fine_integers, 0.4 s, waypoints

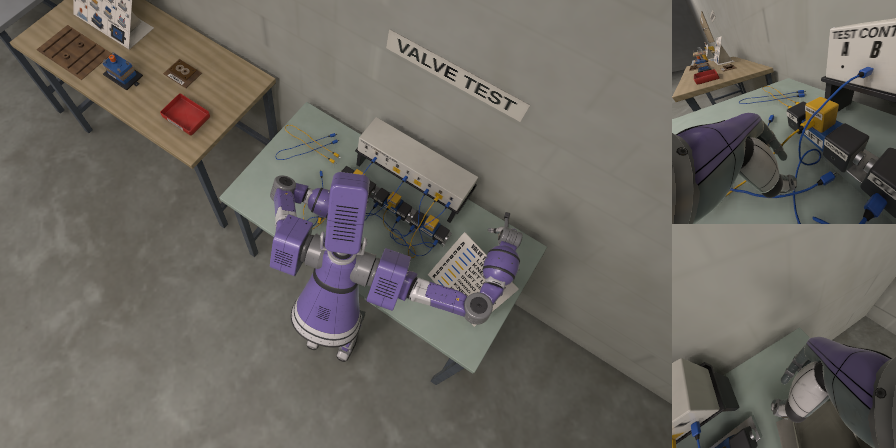R 421 -522 325, 30 54 -78, 38 -82 -42, 14, tips 15 27 124, 15 68 125, 7 43 74, -10 40 66. L 444 93 96, 35 -24 -91, -54 -84 1, 14, tips 15 -26 124, 15 -67 125, 6 -43 74, -10 -40 66. Base. Camera -582 -171 2198, 39 12 -91, 35 -94 2
42083,-52179,32461,-25263,-4077,-5437,1382,1522,2682,12382,1516,6795,12506,662,4332,7350,-989,3974,6609,44406,9278,9555,28276,-8248,6235,1385,1491,-2645,12442,1492,-6728,12509,626,-4334,7436,-989,-4039,6621,0,0,0

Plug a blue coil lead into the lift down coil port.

42107,-52207,32461,-25273,-4074,-5433,1478,1535,2674,12384,1508,6762,12504,657,4343,7372,-987,3976,6536,48827,6220,4355,28750,-7024,6619,1352,1480,-2658,12470,1464,-6683,12480,619,-4326,7437,-987,-4039,6631,30,-14,-3
